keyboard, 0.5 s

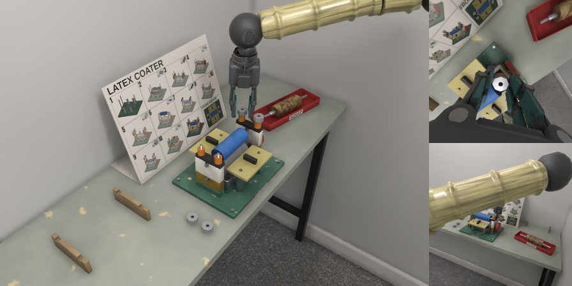R 80 617 913, 0 100 0, 100 0 -7, 35. Base. Camera 792, 0 63 77, 100 0 0

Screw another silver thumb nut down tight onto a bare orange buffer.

> a28 r48 s53 q12
